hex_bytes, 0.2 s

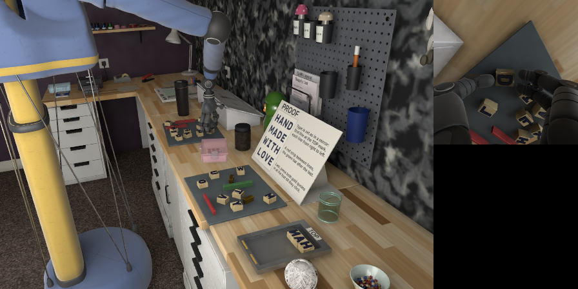R -61 693 1735, 0 100 0, -45 0 -89, 41, tips 0 -33 159, 15 31 160, -15 31 161. Base. Camera 1460, -2 41 91, 100 4 0

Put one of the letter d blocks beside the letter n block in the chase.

800800800800800800DAA8008A8800800765801800765801800800800
